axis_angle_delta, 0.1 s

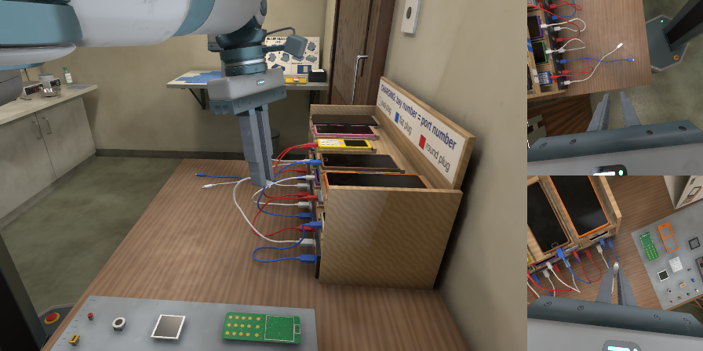R 608 -249 175, 11 -12 -99, -74 -67 0, 11. L 605 228 209, -5 -20 -98, -96 26 0, 24. Camera 524 -717 416, 16 88 -45, 98 -18 0

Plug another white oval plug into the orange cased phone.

right position: 2.2 -0.6 0.0; rotation: 0.00 -0.04 1.00 12.0; gripper: 0.0
left position: 0.0 0.0 0.0
